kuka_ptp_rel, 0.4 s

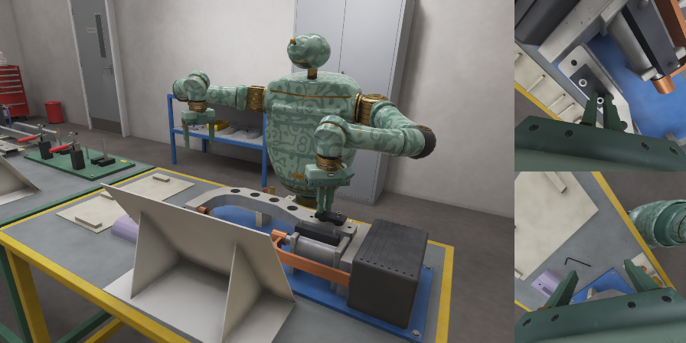R joints 110 66 -85 120 145 -125 39, 418 -301 207, 0 0 -100, -87 50 0, 84. L joints 91 38 -75 88 126 -124 -53, 551 215 131, 0 0 -100, 56 -83 0, 12. Torso joints 281. Base. Camera 1356 419 545, -83 -43 -36, -46 89 2

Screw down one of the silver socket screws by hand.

L: PTP_REL {A1 -5.50, A2 -1.82, A3 8.51, A4 -0.20, A5 0.41, A6 -8.46, A7 -43.29}
L: GRIP(0.0)
